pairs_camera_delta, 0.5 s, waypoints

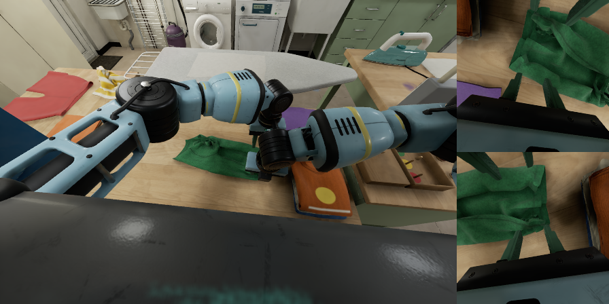R 110 72 522, 4 37 93, 98 16 -10, 44. L 126 -28 583, -1 59 81, -100 -8 4, 44. Base. Head 6 57. Camera 1331, 0 -54 -84

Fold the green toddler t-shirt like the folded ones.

R: position x=+3 y=-1 z=+3 rotation rx=-1.5 ry=+0.0 rz=+0.0 | L: position x=+9 y=+4 z=+2 rotation rx=-0.7 ry=+3.5 rz=+4.9 | base forward=+0 left=+0 turn_left=+0.0
